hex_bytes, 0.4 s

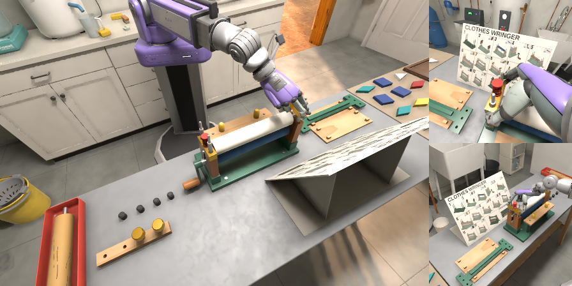R 217 392 470, 48 85 21, 42 -1 -91, 78, tips 15 0 122, 24 94 122, 6 93 123, -8 29 64, -17 31 56. Base. Camera 586, -6 76 65, 100 7 0

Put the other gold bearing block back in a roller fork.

78A8008A9800800800515800800800800800800800800800800800800800800800800800800
